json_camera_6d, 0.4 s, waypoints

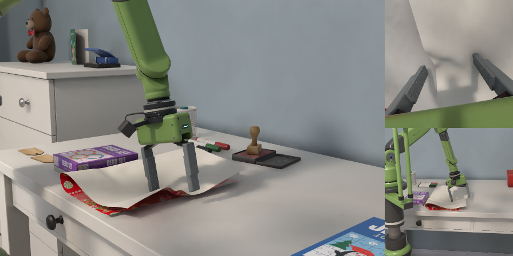R -38 113 916, 16 99 6, -76 8 65, 96. Camera 306, 0 -98 -19
{"arm": {"position": [-0.038, 0.113, 0.916], "rotation": [-0.633, 0.149, -0.760, -0.758, 0.085, 0.647], "gripper": 0.096}}

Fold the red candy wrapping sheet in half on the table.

{"arm": {"position": [-0.033, 0.104, 0.909], "rotation": [-0.630, 0.137, -0.764, -0.767, 0.043, 0.640], "gripper": 0.098}}
